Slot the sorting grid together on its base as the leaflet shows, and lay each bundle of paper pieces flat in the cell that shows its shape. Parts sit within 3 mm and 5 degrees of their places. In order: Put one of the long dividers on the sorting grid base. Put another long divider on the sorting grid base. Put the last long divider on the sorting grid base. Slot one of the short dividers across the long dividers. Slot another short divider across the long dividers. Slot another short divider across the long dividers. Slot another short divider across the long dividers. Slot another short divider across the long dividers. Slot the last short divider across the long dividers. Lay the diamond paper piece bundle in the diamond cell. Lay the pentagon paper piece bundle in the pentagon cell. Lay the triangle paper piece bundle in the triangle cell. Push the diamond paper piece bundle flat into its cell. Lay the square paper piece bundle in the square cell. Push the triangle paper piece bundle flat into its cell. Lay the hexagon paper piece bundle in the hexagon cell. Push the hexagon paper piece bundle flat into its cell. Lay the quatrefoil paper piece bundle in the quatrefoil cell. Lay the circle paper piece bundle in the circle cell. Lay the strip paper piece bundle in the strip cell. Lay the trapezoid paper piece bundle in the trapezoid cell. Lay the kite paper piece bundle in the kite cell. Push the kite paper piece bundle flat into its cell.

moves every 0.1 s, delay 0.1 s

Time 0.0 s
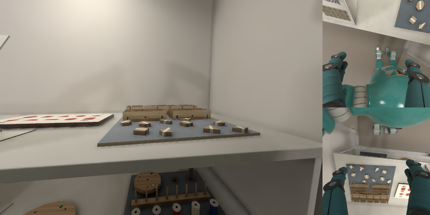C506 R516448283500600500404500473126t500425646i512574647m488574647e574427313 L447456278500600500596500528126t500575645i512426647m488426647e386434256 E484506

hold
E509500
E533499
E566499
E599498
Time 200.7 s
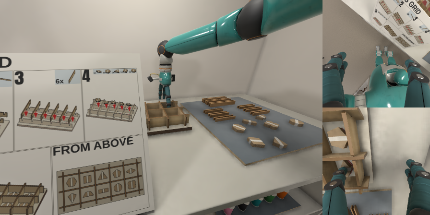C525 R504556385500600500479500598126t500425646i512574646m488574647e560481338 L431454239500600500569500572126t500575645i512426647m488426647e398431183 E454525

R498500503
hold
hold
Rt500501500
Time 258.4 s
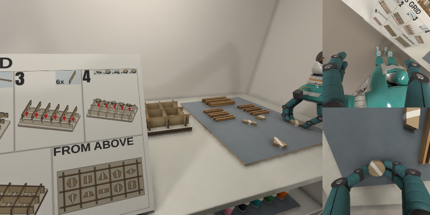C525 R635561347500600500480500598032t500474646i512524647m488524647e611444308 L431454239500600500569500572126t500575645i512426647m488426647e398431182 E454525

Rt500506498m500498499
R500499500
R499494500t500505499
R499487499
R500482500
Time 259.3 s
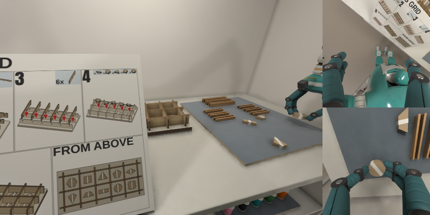C525 R634552346501600500480500598032t500476646i512525647m488524647e612437301 L431454239500600500569500572126t500575645i512426647m488426647e398431182 E454525

R476482500500495500500
R466490500499493500500
R461496501499492500500
R459499501500492500500
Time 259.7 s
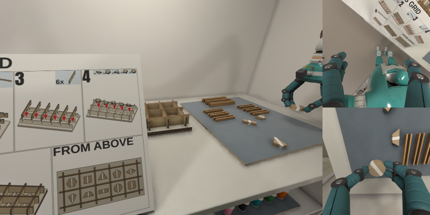C525 R625544346500600500473500596032t500476646i512525647m488524647e611431297 L431454239500600500569500572126t500575645i512426647m488426647e398431182 E454525

R459500501500492500500
R458500501500492501500
R457501501500491501500
R457501501500491501500
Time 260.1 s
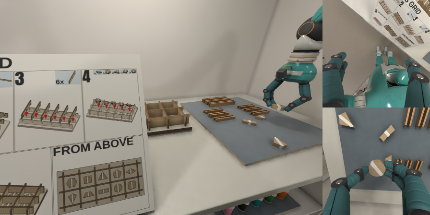C525 R607544347500600500461500592032t500476646i512525647m488524647e608428298 L431454239500600500569500572126t500575645i512426647m488426647e398431182 E454525

R458501500500492500500
R458500500500492500500
R459500500500491500500
R458500500500491501500
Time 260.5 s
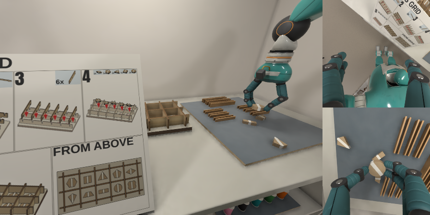C525 R588544347500600500450500586032t500476646i512525647m488524647e606428302 L431454239500600500569500572126t500575645i512426647m488426647e398431182 E454525

R458501500500492501500
R458501501500492500500
R458500502500491500500
R458500501500491500500
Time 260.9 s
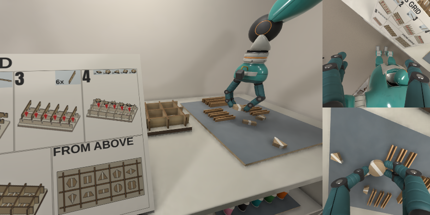C525 R570544347500600500439500579032t500476646i512525647m488524647e604433307 L431454239500600500569500572126t500575645i512426647m488426647e398431182 E454525

R457500501500491500500
R458499500500492500500
R458498500500492500500
R458499500500491501500
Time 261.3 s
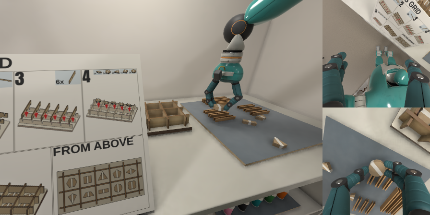C525 R552544347500600500429500570032t500476646i512525647m488524647e603442315 L431454239500600500569500572126t500575645i512426647m488426647e398431182 E454525

R458500501500491501500
R457499501500492500500
R457499500500492500500
R459500500500491500500
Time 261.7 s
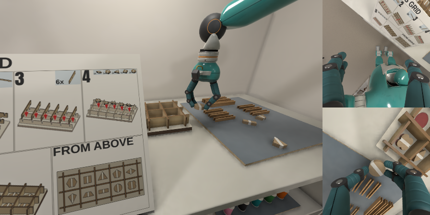C525 R533544347500600500420500561032t500476646i512525647m488524647e597455324 L431454239500600500569500572126t500575645i512426647m488426647e398431182 E454525

R459500500500491500500
R459500500500492500500e470525518
R459500499500492500500e467522516
R459501499501491500500e466521514
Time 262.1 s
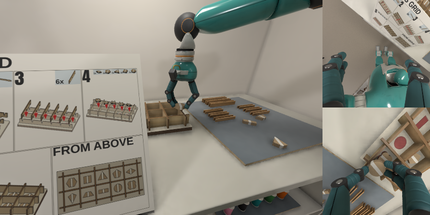C525 R513544347500600499413501549032t500476646i512525647m488524647e582470334 L431454239500600500569500572126t500575645i512426647m488426647e398432183 E454525

R459499501501491501500
R467505499500493500500
R474505499500495500500
R485508499
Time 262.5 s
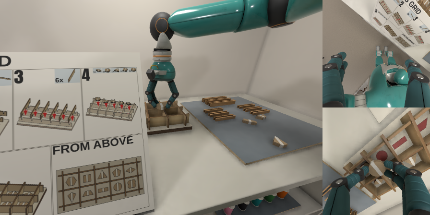C525 R497544347500600500408500538032t500476646i512525647m488524647e569476337 L431453239500600500569500572126t500575645i512426647m488426647e398431182 E454525

R495509500
R500506500t500504499i500496499m500496499
hold
hold
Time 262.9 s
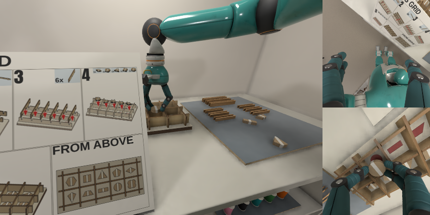C525 R494546347500600500407500537032t500476646i512525647m488524647e568478338 L431453239500600500569500572126t500575645i512426647m488426647e398431182 E454525

R500502500500499500500
R501503500
R501504500500499500500
R501503500
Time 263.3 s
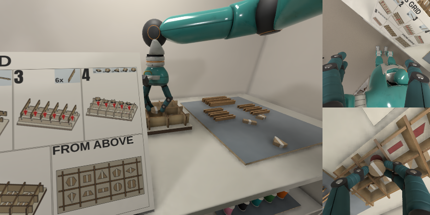C525 R494547347500600500407500536032t500476646i512524647m488524647e568478338 L431454239500600500569500572126t500575645i512426647m488426647e398431182 E454525

R500502500
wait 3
Rt500502500i500498500m500498500
Rt500501500i500499500m500499500
Rt500499500i500502500m500502500
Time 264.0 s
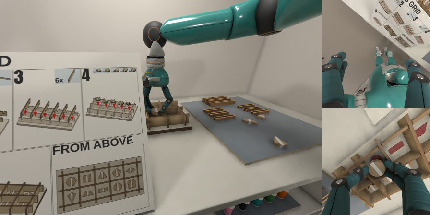C525 R495548347500600500407500536033t500475646i512525647m488524647e568479338 L431453239500600500569500572126t500575645i512426647m488426647e398431182 E454525

Rt500497500i500503500m500503500
Rt500496500i500504500m500504500
hold
Ri500501500
hold
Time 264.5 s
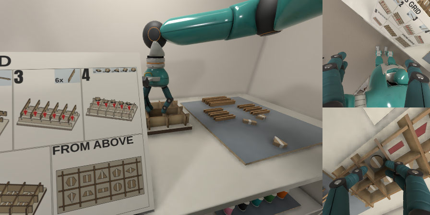C525 R495548347500600500407500536041t500471646i512529647m488528647e568479338 L431453239500600500569500572126t500575645i512426647m488426647e398431182 E454525

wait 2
R500493500
R502487500500501500500i500499500m500499500
R509487500500505500500
R518492499500509500500t500501500
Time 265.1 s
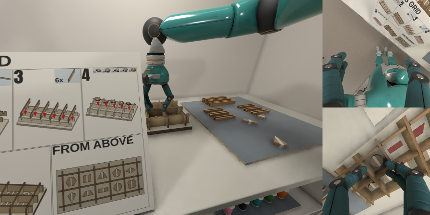C525 R495545347500600500407500536041t500471646i512528647m488529647e568477337 L431453239500600500569500572126t500575645i512426647m488426647e398431182 E454525

R526497499500513500500
R532500500500516500500i500499500m500499500
R534500500500518500500
R535499500500518500500t500502500
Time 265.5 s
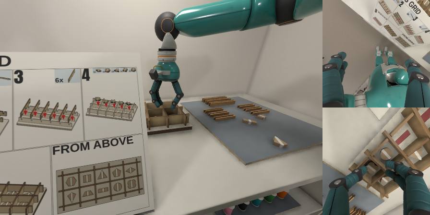C525 R505543347500600500415500553039t500471646i512528647m488528647e578472335 L431453239500600500569500572126t500575645i512426647m488426647e398431182 E454525

R535500500500518500500i500499500m500499500
R535500500499518500500
R535500500499518500500i500498500m500498500
R535500501500518500500t500502500i500499500
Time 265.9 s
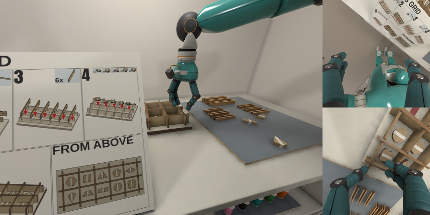C525 R523543347500600500435500576036t500473646i512527647m488527647e593461328 L431453239500600500569500572126t500575645i512426647m488426647e398431182 E454525

R534500501500518500500t500501500i500499500
R533500500500518500500i500499500m500499500
R534500501500518500500
R535500501500517500500t500501500i500498500m500499500
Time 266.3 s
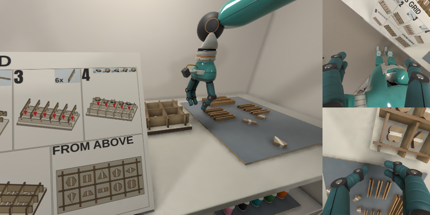C525 R536543347500600500455500589034t500474646i512526647m488525647e598452322 L431453239500600500569500572126t500575645i512426647m488426647e398431182 E454525

R535500500500517500500
R535501499500518500500t500502500i500499500m500499500
R535501500499518500500t500501500i500499500m500499500
R534501500499518500500t500502500
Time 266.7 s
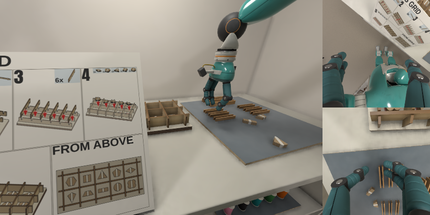C525 R551543347500600500480500598032t500475646i512524647m488524647e602441315 L431453239500600500569500572126t500575645i512426647m488426647e398431182 E454525

R535500500500518500500t500500499i500499500m500499500e505485486
R535500500500518500500t500501500
R535500500500518500500i500499500m500498500
R536502500500518499500t500501500m500499500
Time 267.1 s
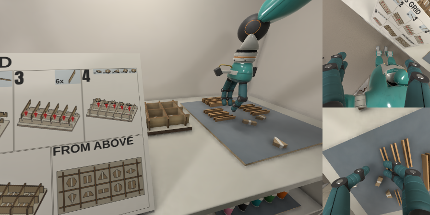C525 R568544347499600500511500599030t500477646i512523647m488523647e604432307 L431454239500600500569500572126t500575645i512426647m488426647e398431182 E454525

R535501501500517499500i500499500m500498500
R534501501500517500500t500501500m500499500
R530506500500515500500i500499500m500499500
R524513500500513500500i500499500
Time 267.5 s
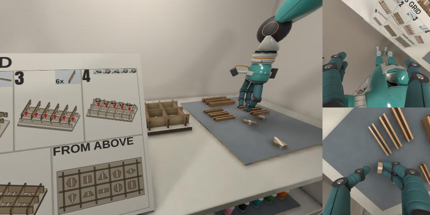C525 R581545347500600500534500594028t500477646i512522647m488522647e604429304 L431454239500600500569500572126t500575645i512426647m488426647e398431182 E454525

R514519500500508500500
R505521500
R501519500
R500514501
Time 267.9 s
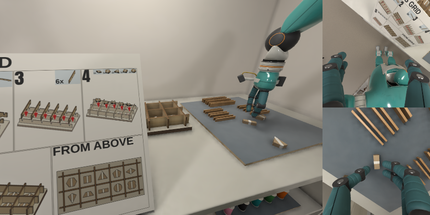C525 R588552347499600500545500589026t500478646i512521647m488521647e604433307 L431454239500600500569500572126t500575645i512426647m488426647e398431182 E454525

R500507500
hold
hold
hold
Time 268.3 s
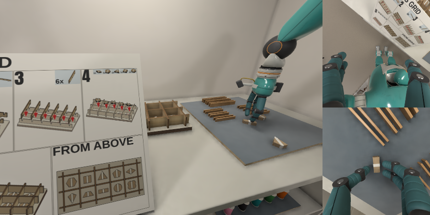C525 R588556347500600500545500589026t500478646i512521647m488521647e604435309 L431454239500600500569500572126t500575645i512426647m488426647e398431182 E454525

R500505500
R500509501
R501510501
R501509500
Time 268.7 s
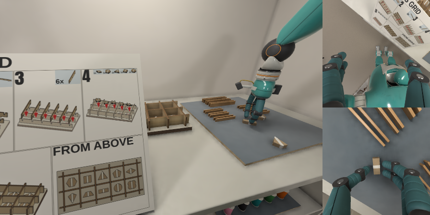C525 R588558348500600500545500589026t500478646i512521647m488521647e604436310 L431454239500600500569500572126t500575645i512426647m488426647e398431182 E454525

R500508500
R500507500
hold
hold
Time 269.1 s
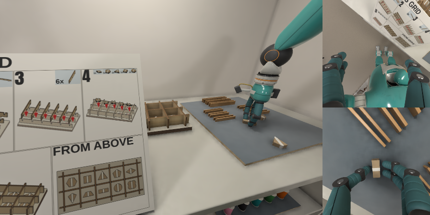C525 R588561348500600500545500589026t500478646i512521647m488521647e604439312 L431454239500600500569500572126t500575645i512426647m488426647e398431182 E454525

hold
Rt500506500i500495500m500495500
hold
Rt500506500i500495500m500495500
Rt500506500i500495500m500495500
Rt500506500i500495500m500495500
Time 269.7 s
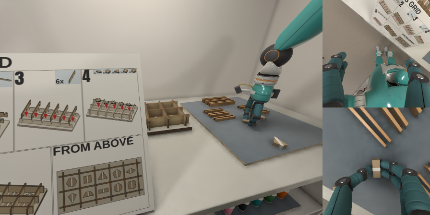C525 R588561347500600500545500589016t500484646i512516647m488516647e604439312 L431454239500600500569500572126t500575645i512426647m488426647e398431182 E454525

Rt500501500i500495500m500494500
Rt500504498i500498499m500498499
R500498501m500498498
R500491500
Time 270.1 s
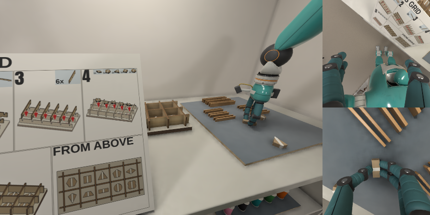C525 R588561348500600500545500589013t500485646i512515647m488515647e604439312 L431454239500600500569500572126t500575645i512426647m488426647e398431182 E454525

R500484500i500498499
R500479500m500497499
R499477500
R497476500
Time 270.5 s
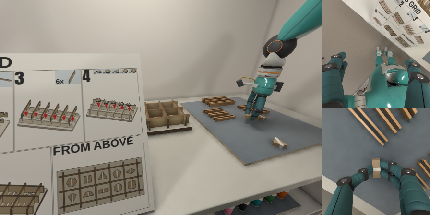C525 R588552348500600500545500589013t500485646i512515647m488515646e604433307 L431454239500600500569500572126t500575645i512426647m488426647e398431182 E454525

R491477500500499500500
R480479500500497500500
R470486499499495500500
R462493499499493500500
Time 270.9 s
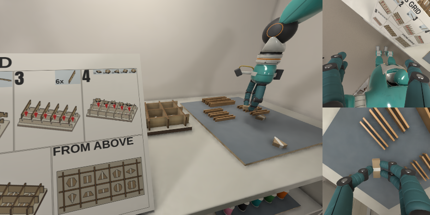C525 R580544347500600500541500591013t500485646i512515647m488515646e604429304 L431454239500600500569500572126t500575645i512426647m488426647e398431182 E454525

R458499499500492500500
R458501499500492500500
R458501498500493500500
R457501498500492500500
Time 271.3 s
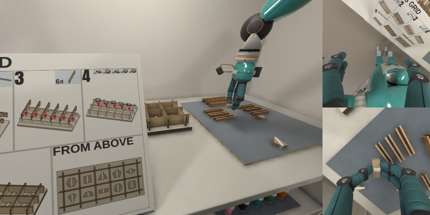C525 R564544347500600500532500595013t500485646i512515647m488515646e603432308 L431454239500600500569500572126t500575645i512426647m488426647e398431182 E454525

R457501499500492500500
R457502499500492501500
R457501498500493501500
R457500498500493500500
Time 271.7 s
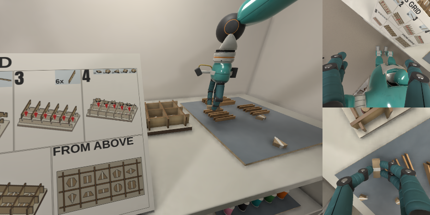C525 R545544346500600500520500598013t500485646i512515647m488515646e601443316 L431454239500600500569500572126t500575645i512426647m488426647e398431182 E454525

R457499498500492500500
R458500498500492500500
R458500498500492500500
R458500499500492500500e473531519
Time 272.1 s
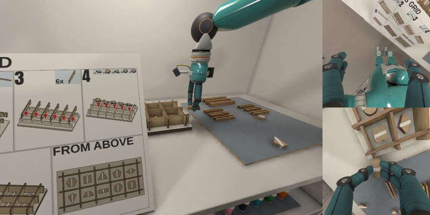C525 R527544345500600500509500600013t500485646i512515647m488515646e596459325 L431454239500600500569500572126t500575645i512426647m488426647e398431182 E454525

R458500499500493500500e470528518
R457499499501492500500e467526516
R458501497500492500500
R458495500501492501500
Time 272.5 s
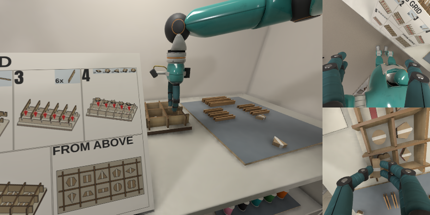C525 R508544344500600500497500600013t500485646i512515647m488515646e583472333 L431454239500600500569500572126t500575645i512426647m488426647e398431182 E454525

R460501497500493500500
R458500498500493500500
R459500498500492500500
R461501499500492500500
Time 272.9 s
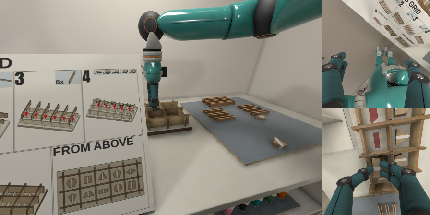C525 R490543344500600500486500599013t500485646i512515647m488515646e567480337 L431454239500600500569500572126t500575645i512426647m488426647e398431182 E454525

R468504499501494501500
R479508499501496501500
R489510499i500497499m500498500
R496511500
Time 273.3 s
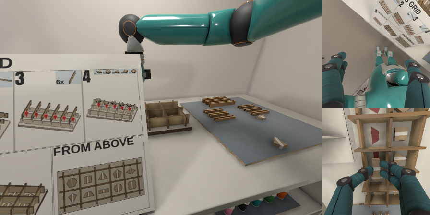C525 R478546343500600500478500598013t500485646i512515647m488515646e554485338 L431454239500600500569500572126t500575645i512426647m488426647e398431182 E454525

R499509501500500500500
R500505500
hold
hold
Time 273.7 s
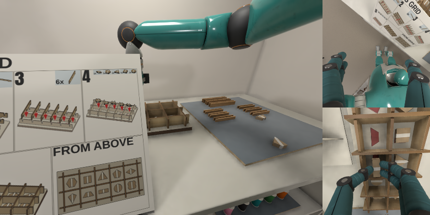C525 R478549343500600500478500597013t500485646i512515647m488515647e552487338 L431454239500600500569500572126t500575645i512426647m488426647e398431182 E454525

hold
R500502500
R500505499
R500505499
R500503500
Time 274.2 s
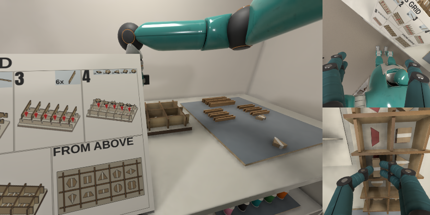C525 R478550343500600500478500597013t500485646i512515647m488515647e552487337 L431454239500600500569500572126t500575645i512426647m488426647e398431182 E454525

hold
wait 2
Rt500501499i500498499m500498499
Rt500499500i500499500m500499500
Rt500498500i500502500m500502500
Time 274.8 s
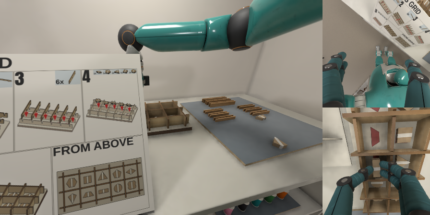C525 R478551343500600500478500597013t500485645i512515647m488515647e552488337 L431454239500600500569500572126t500575645i512426647m488426647e398431182 E454525

Rt500498500i500504500m500504500
Rt500497500i500505500m500505500
Rt500496500i500503500m500503500
hold
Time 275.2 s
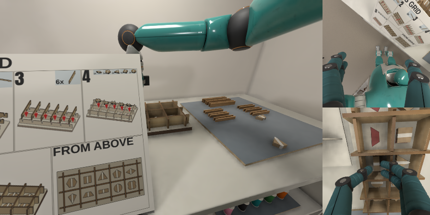C525 R478551343500600500478500597019t500483646i512518647m488518647e552488337 L431454239500600500569500572126t500575645i512426647m488426647e398431182 E454525

hold
hold
hold
R500494500
R501488500
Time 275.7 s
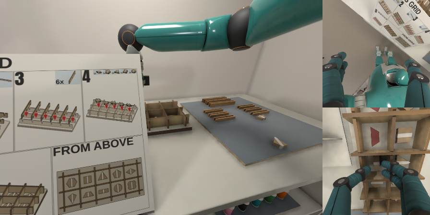C525 R478551343500600500478500597023t500479646i512519647m488520647e552488337 L431454239500600500569500572126t500575645i512426647m488426647e398431182 E454525

R506484500
R514485501
R529490503
R541497504500499500500
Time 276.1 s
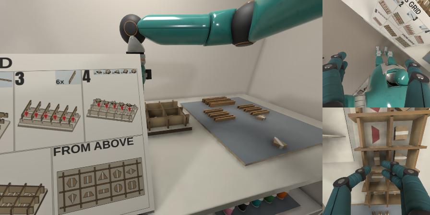C525 R481545343500600500478500597023t500479646i512519647m488520647e555484338 L431454239500600500569500572126t500575645i512426647m488426647e398431182 E454525

R549501505
R552501506499498500500e547478492
R552501505
R551500504t500499500i500501500
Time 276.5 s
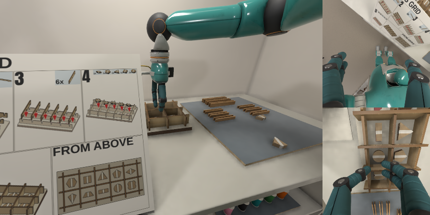C525 R501544345500600500476500597023t500479646i512519647m488520647e574477336 L431454239500600500569500572126t500575645i512426647m488426647e398431182 E454525

R550499505500499500500
R550499506
R550501505500499499500
R550501505500499499500m500501500
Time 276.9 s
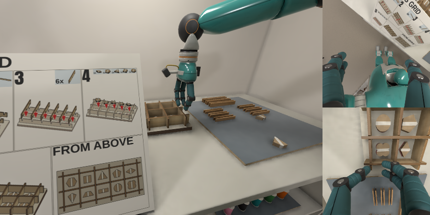C525 R523544348499600500475500597024t500479646i512520647m488520647e592464329 L431454239500600500569500572126t500575645i512426647m488426647e398431182 E454525

R550501506
R550500506500499500500
R550500506500498500500
R550501506t500499500i500501500
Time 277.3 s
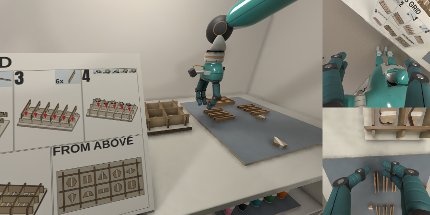C525 R545544350500600500473500596025t500479646i512520647m488520647e600447319 L431454239500600500569500572126t500575645i512426647m488426647e398431182 E454525

R550501505499499500500
R551500505
R552499505500499500500
R552499506m500501500
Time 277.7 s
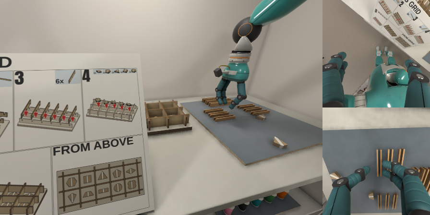C525 R566544353500600500471500596026t500478646i512521647m488520647e602435311 L431454239500600500569500572126t500575645i512426647m488426647e398431182 E454525

R551500505500498500500
R550501503
R549500503
R548501504500499499500t500499500i500501500
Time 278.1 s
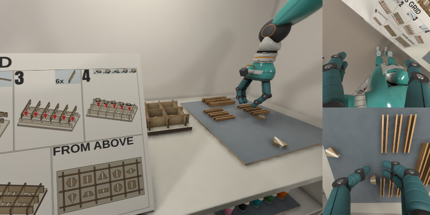C525 R592544355499600500470500595027t500478646i512521647m488521647e604430306 L431454239500600500569500572126t500575645i512426647m488426647e398431182 E454525

R541508504
R531516503500499500500
R517522503
R506523502
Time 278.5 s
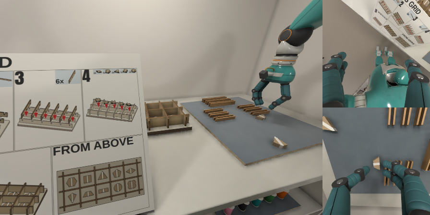C525 R606548356499600500469500595028t500477646i512522647m488521647e606433307 L431454239500600500569500572126t500575645i512426647m488426647e398431182 E454525

R501519500
R500513499
R500507499
hold
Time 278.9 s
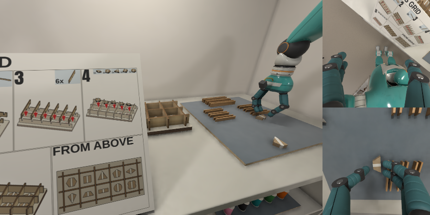C525 R608556357499600500468500595028t500477646i512522647m488521647e606439310 L431454239500600500569500572126t500575645i512426647m488426647e398431182 E454525

hold
hold
R500503500500499500500
R500505499
R501506499
